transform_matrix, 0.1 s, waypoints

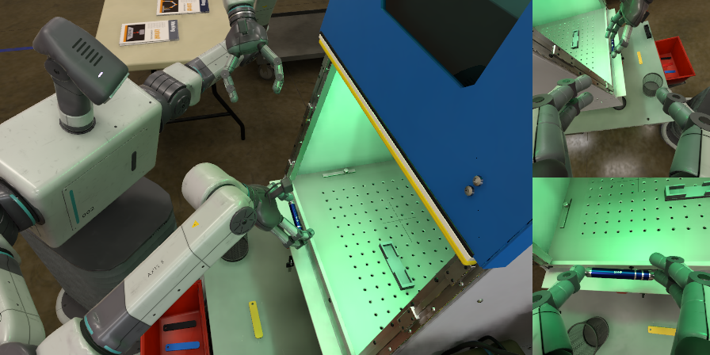R 609 118 991, 39 60 -69, 77 -63 -12, 80, tips 0 -53 145, 12 41 147, -12 48 146. L 413 269 1144, 56 -51 -65, -78 -59 -21, 78, tips 0 52 146, 12 -43 147, -12 -43 147. Camera 816 -326 1625, -37 58 -73, 84 54 0
right matrix: 0.509 0.768 0.390 0.609 0.488 -0.630 0.604 0.118 0.710 -0.117 -0.695 0.991; gripper: 0.080; thumb: 0.000 -0.053 0.145; index: 0.012 0.041 0.147; middle: -0.012 0.048 0.146
left matrix: 0.274 -0.783 0.559 0.413 -0.630 -0.585 -0.511 0.269 0.727 -0.212 -0.653 1.144; gripper: 0.078; thumb: 0.000 0.052 0.146; index: 0.012 -0.043 0.147; middle: -0.012 -0.043 0.147

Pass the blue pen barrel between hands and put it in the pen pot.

right matrix: 0.585 0.759 0.286 0.566 0.439 -0.593 0.675 0.074 0.682 -0.269 -0.680 0.984; gripper: 0.066; thumb: 0.000 -0.050 0.145; index: 0.012 0.042 0.147; middle: -0.012 0.042 0.147
left matrix: 0.200 -0.822 0.533 0.431 -0.722 -0.491 -0.487 0.211 0.662 -0.288 -0.692 1.105; gripper: 0.053; thumb: 0.000 0.040 0.146; index: 0.012 -0.028 0.147; middle: -0.012 -0.028 0.147
